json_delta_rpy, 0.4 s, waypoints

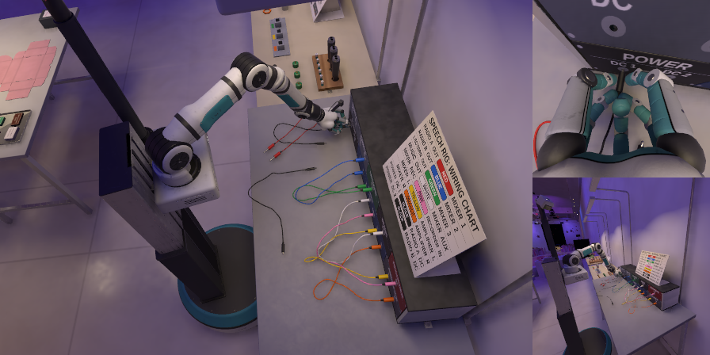R 739 251 900, 69 -2 -72, -59 -58 -56, 20, tips 0 -24 147, 23 -8 147, -3 8 139, 12 -17 93, -14 -3 145. Base. Camera 300 -763 2225, 3 54 -84, 96 -24 -13

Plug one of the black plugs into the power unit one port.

{"arm": {"position": {"x": 3.0, "y": -0.7, "z": 0.5}, "rotation": {"roll": 0.0, "pitch": -0.3, "yaw": -0.2}, "grip": 0.14, "thumb": {"thumb_x": 0.0, "thumb_y": -0.3, "thumb_z": 0.0}, "index": {"index_x": -0.2, "index_y": 0.0, "index_z": 0.0}, "middle": {"middle_x": 4.0, "middle_y": 5.0, "middle_z": 0.0}, "ring": {"ring_x": -0.5, "ring_y": 0.4, "ring_z": 0.1}, "little": {"little_x": -6.0, "little_y": -2.0, "little_z": 0.0}}, "base": {"forward": 0.0, "left": -0.2, "turn_left": 0.0}}
